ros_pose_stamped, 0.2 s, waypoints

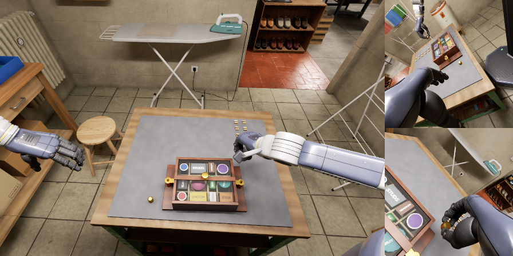R 470 -214 139, 6 1 -100, 98 17 6, 9, tips 15 35 123, 24 59 125, 5 59 125, -10 42 56, -22 42 51. L 429 364 211, 0 0 -100, 3 100 0, 96, tips 15 12 123, 21 -106 124, 4 -106 125, -13 -107 122, -28 -104 102. Base. Camera 113 -6 697, 67 -6 -74, -9 -100 0
right_pose: {position: {x: 0.4700, y: -0.2138, z: 0.1387}, orientation: {x: 0.642, y: 0.766, z: 0.022, w: 0.018}}
right_gripper: {position: 0.0091}
right_thumb: {thumb_x: 0.0150, thumb_y: 0.0352, thumb_z: 0.1233}
right_index: {index_x: 0.0243, index_y: 0.0593, index_z: 0.1252}
right_middle: {middle_x: 0.0053, middle_y: 0.0592, middle_z: 0.1245}
right_ring: {ring_x: -0.0104, ring_y: 0.0424, ring_z: 0.0561}
right_little: {little_x: -0.0220, little_y: 0.0416, little_z: 0.0508}
left_pose: {position: {x: 0.4295, y: 0.3637, z: 0.2110}, orientation: {x: 0.015, y: 1.000, z: -0.001, w: 0.000}}
left_gripper: {position: 0.0960}
left_thumb: {thumb_x: 0.0150, thumb_y: 0.0120, thumb_z: 0.1231}
left_index: {index_x: 0.0211, index_y: -0.1057, index_z: 0.1242}
left_middle: {middle_x: 0.0040, middle_y: -0.1062, middle_z: 0.1253}
left_ring: {ring_x: -0.0125, ring_y: -0.1069, ring_z: 0.1215}
left_little: {little_x: -0.0281, little_y: -0.1044, little_z: 0.1022}
base: {forward: 0.0000, left: 0.0000, turn_left: 0.000}

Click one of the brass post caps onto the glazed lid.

right_pose: {position: {x: 0.4202, y: -0.2094, z: 0.1287}, orientation: {x: 0.645, y: 0.763, z: 0.020, w: 0.016}}
right_gripper: {position: 0.0000}
right_thumb: {thumb_x: 0.0174, thumb_y: 0.0588, thumb_z: 0.1134}
right_index: {index_x: 0.0215, index_y: 0.0464, index_z: 0.1200}
right_middle: {middle_x: 0.0052, middle_y: 0.0476, middle_z: 0.1187}
right_ring: {ring_x: -0.0108, ring_y: 0.0427, ring_z: 0.0558}
right_little: {little_x: -0.0216, little_y: 0.0416, little_z: 0.0507}
left_pose: {position: {x: 0.4297, y: 0.3640, z: 0.2112}, orientation: {x: 0.010, y: 1.000, z: 0.000, w: 0.001}}
base: {forward: 0.0005, left: -0.0001, turn_left: 0.000}
